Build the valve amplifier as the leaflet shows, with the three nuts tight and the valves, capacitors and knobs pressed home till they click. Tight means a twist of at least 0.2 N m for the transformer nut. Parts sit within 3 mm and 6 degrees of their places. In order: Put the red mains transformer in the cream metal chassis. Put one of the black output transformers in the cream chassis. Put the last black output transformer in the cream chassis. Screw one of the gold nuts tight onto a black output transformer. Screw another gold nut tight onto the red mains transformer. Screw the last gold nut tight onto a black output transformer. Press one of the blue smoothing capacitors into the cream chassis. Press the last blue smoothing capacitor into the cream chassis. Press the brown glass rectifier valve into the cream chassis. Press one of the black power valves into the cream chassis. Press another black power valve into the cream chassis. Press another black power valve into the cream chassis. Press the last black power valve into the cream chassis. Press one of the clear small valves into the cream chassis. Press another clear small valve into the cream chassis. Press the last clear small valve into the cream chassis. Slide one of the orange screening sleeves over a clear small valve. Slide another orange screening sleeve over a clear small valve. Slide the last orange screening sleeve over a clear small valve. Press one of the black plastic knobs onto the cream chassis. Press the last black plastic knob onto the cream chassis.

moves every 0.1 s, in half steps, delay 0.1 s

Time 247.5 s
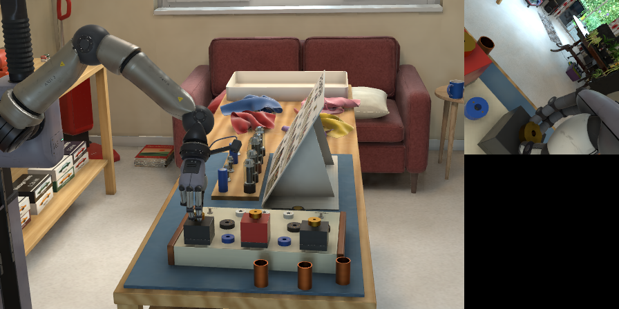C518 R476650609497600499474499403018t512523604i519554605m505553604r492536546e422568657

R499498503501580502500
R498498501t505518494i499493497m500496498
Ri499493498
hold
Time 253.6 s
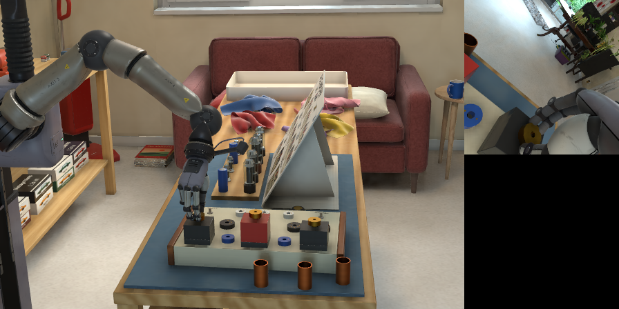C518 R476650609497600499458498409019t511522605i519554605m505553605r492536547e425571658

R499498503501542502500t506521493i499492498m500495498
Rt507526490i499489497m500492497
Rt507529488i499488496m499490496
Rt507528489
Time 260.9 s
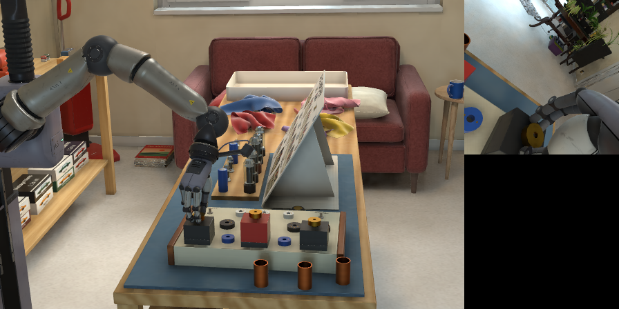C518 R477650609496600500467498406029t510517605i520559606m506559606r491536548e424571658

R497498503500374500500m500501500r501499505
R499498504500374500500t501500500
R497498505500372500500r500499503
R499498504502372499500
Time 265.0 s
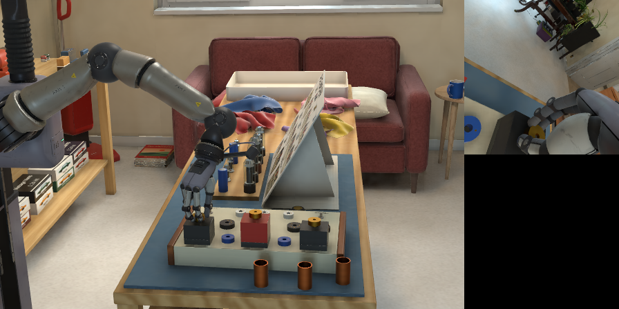C518 R478650609496600501445498417017t518526604i521552605m506560606r491536547e427576656

Rt495490500i499511500m500505499r500499504
Rt495491500i499510500m500501500r500499504
Rt497496500i500505500m499498500r500499505
Ri500500501r500499504
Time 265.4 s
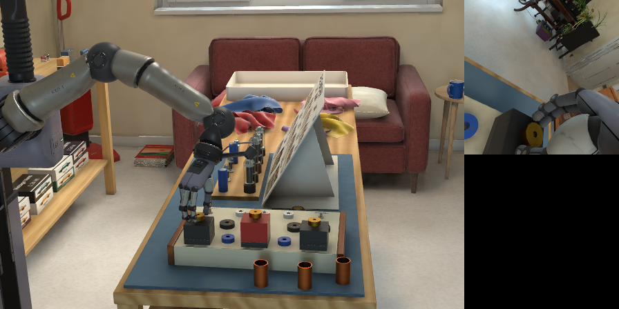C518 R477651609495600501445498417035t513516604i520563605m506564605r491535551e427576656

R499498503r500499504
R497498505499498498500i500499500
R497498505499474498500r500500501
R499498504500434500500
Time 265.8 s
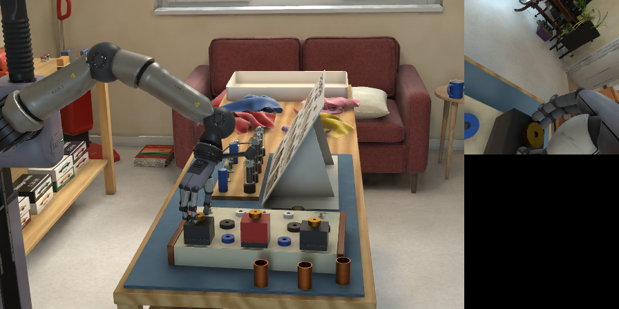C518 R477651609496600501446498416034t513515604i520562605m505563605r491533555e427576656

R499498503500398500500e453434518
R497496503500380500500
R497496503500374500500
R497498503500372500500
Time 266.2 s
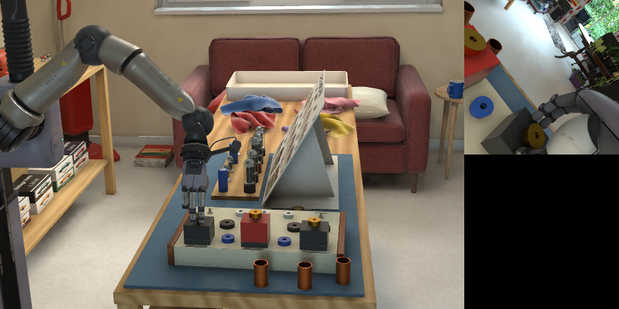C518 R477651609496600498501498400035t513515604i520563605m505563605r491534555e421567659

R499498504500394500500
R499498504502436499500
hold
hold
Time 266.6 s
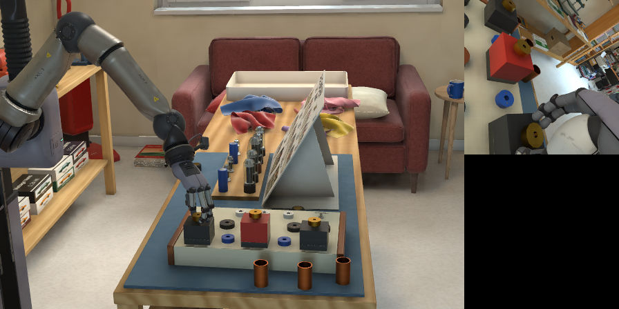C518 R478651609497600496554499416035t513515604i520563605m505563605r491534555e413559655

hold
R499498503499500498500
hold
hold
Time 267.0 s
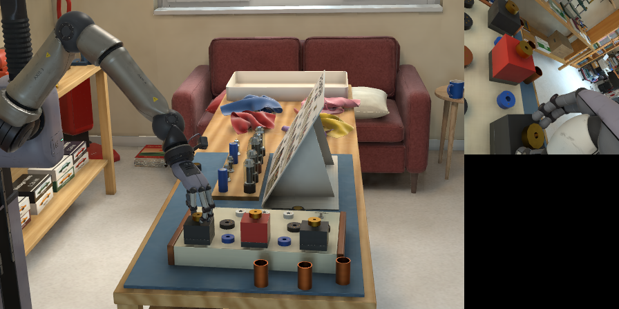C518 R478651609497600497555499416035t513515604i520563605m505563605r491534555e412558655

hold
R501498502500502500500t500508500i500492500m500492500
Rt500503500i500499500m500499500
Rt501514497i499494499m500494498r500500499
R498498501500506500500t500503500i500495500m500495500r500500501
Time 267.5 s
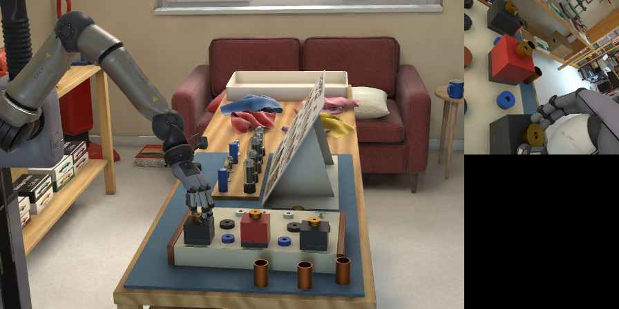C518 R478651609497600497554499416026t513520604i520558605m505558605r491534555e413558655

R498498501500524500500t500497501i500496501m500496501r500500501e508506506
R498498501500544500500i501497501m500502501
R499500503498556501500t500508498i500497499m500497498r500500499
R499500503498560501500t502523493i499491496m500490495r500500497
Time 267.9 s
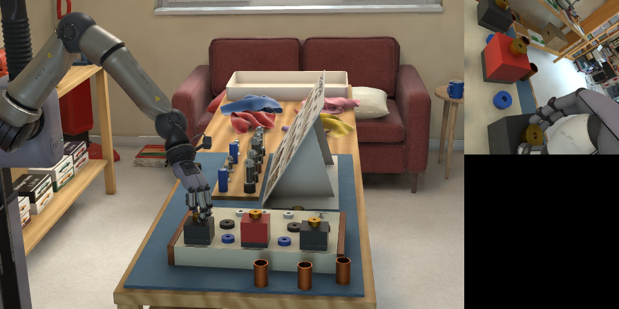C518 R478650609497600497544499410024t513520604i520555606m505557606r491534556e414559656

R499498503500562500500t502525491i498489495m500488495
R498498501500562500500t504523492r500500497
R498498501500564500500t506523492i498489496m499488496e527532499
R498498501500564500500t508526490i498487496m499486495r500500498
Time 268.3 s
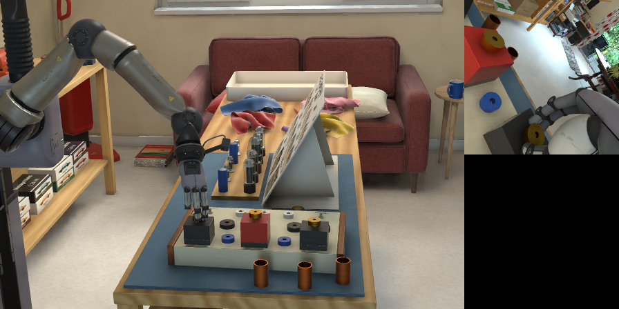C518 R478651609496600498509499400019t509523603i520553604m506556604r491534553e419564659

R496498501500564500500t509529487i498487495m499484493r500500498
R494498500500560500500t507530486i497486495m499481492r500500498
R492498503500542500500m498481491r500500498
R492498503i497488495r500501498
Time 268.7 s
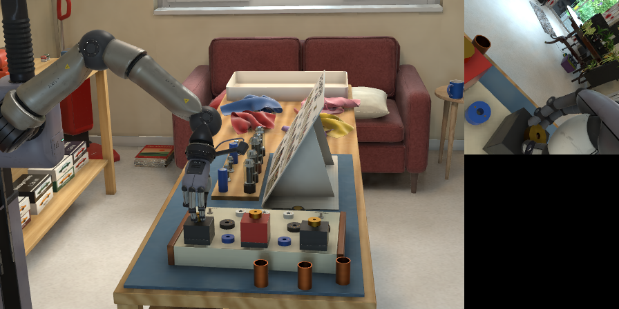C518 R478651609496600500472499404016t511525603i520550604m507556605r491534550e423570659

Rt509528487i498490496r500501498
Rt510526489i498492497m499482493
Rt510525490m500483493r500501499
Rt508519494i499494498m500487495
Rt502507498i500498499m500495498
Rt499499500i500501500m499500500r500499501
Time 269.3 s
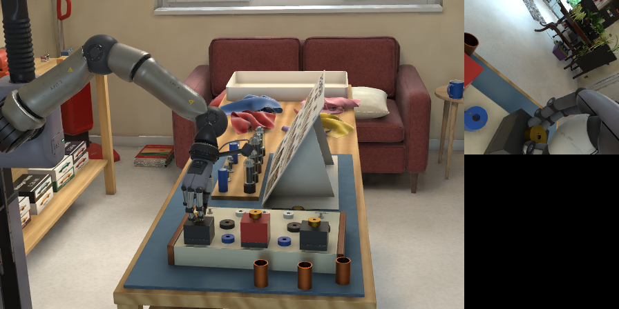C518 R478651609496600500463499407016t509525603i520550604m505557605r491535548e425572658

R492498503t500498500i499502500m499502500
Rt500497500i499502500m499503500
Rt500497500i500503500m500504500
Rt501493500i500508500m501505500r500500503
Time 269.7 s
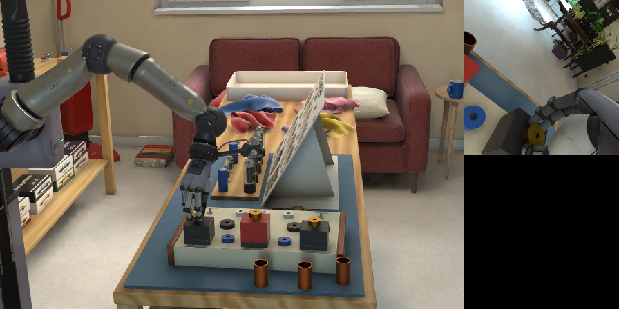C518 R477651609496600500463499407022t509522604i520554605m504559606r491534548e425572658

Rt502495500i499509500m501502499r500499505
Rt503497501m501500500
Ri500502501r500500504
hold
